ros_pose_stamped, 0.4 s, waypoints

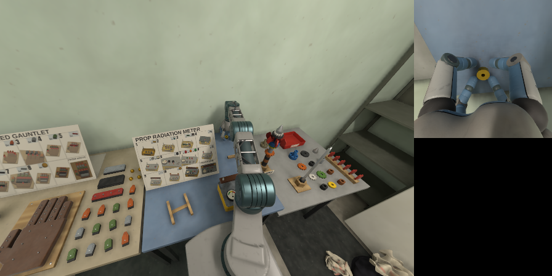R 739 -203 17, 0 0 -100, 80 60 0, 42, tips 0 -31 157, 30 0 157, 0 30 157, -31 0 157. Base. Camera 20 142 725, 71 -19 -68, -25 -97 0
pose: {position: {x: 0.7389, y: -0.2026, z: 0.0174}, orientation: {x: 0.447, y: 0.895, z: 0.000, w: 0.001}}
gripper: {position: 0.0420}
thumb: {thumb_x: 0.0000, thumb_y: -0.0307, thumb_z: 0.1571}
index: {index_x: 0.0304, index_y: 0.0000, index_z: 0.1570}
middle: {middle_x: 0.0000, middle_y: 0.0303, middle_z: 0.1571}
ring: {ring_x: -0.0310, ring_y: 0.0000, ring_z: 0.1569}
base: {forward: 0.0000, left: 0.0000, turn_left: 0.000}

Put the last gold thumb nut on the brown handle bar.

pose: {position: {x: 0.7447, y: -0.2042, z: 0.0276}, orientation: {x: 0.447, y: 0.895, z: -0.001, w: 0.001}}
gripper: {position: 0.0411}
thumb: {thumb_x: 0.0000, thumb_y: -0.0289, thumb_z: 0.1561}
index: {index_x: 0.0289, index_y: 0.0000, index_z: 0.1562}
middle: {middle_x: 0.0000, middle_y: 0.0292, middle_z: 0.1562}
ring: {ring_x: -0.0281, ring_y: 0.0000, ring_z: 0.1560}
base: {forward: 0.0000, left: 0.0001, turn_left: 0.000}
